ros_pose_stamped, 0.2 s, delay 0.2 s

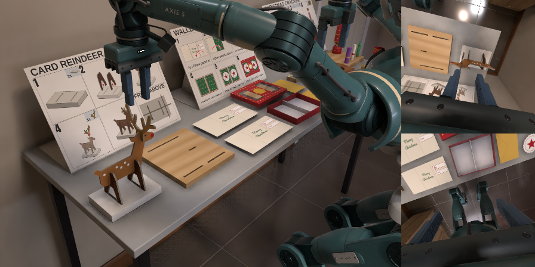R 287 -27 278, 0 0 -100, 0 -100 0, 110. L 361 602 276, 1 0 -100, -9 100 0, 32. Base. Camera -266 964 615, 65 -56 -52, -65 -76 1
right_pose: {position: {x: 0.2872, y: -0.0267, z: 0.2783}, orientation: {x: -1.000, y: 0.000, z: 0.000, w: 0.000}}
right_gripper: {position: 0.1100}
left_pose: {position: {x: 0.3614, y: 0.6015, z: 0.2764}, orientation: {x: -0.045, y: 0.999, z: 0.000, w: 0.003}}
left_gripper: {position: 0.0317}
base: {forward: 0.0000, left: 0.0000, turn_left: 0.000}

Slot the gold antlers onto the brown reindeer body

right_pose: {position: {x: 0.2871, y: -0.0264, z: 0.2784}, orientation: {x: -1.000, y: 0.000, z: 0.000, w: 0.000}}
left_pose: {position: {x: 0.3479, y: 0.6190, z: 0.2884}, orientation: {x: -0.045, y: 0.999, z: 0.000, w: 0.002}}
base: {forward: -0.0002, left: -0.0001, turn_left: 0.000}
